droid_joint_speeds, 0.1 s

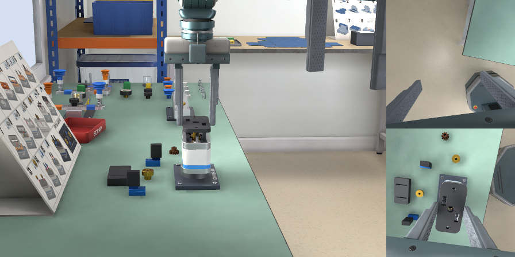R joints 92 24 -97 94 -88 84 2, 623 -77 131, 0 0 -100, -93 36 0, 55. L joints 89 52 -64 90 89 -115 37, 622 403 307, 0 0 -100, 0 -100 0, 128. Torso joints 677. Base. Camera 1124 1062 439, -39 -89 -26, -92 40 1

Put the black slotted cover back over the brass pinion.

[-0.03, -0.01, -0.01, -0.01, -0.03, -0.02, 0.00, 0.61, 0.00, 0.00, 0.00, 0.00, 0.00, 0.00, 0.00, 0.00, 0.000, 0.000, 0.000, 0.00]
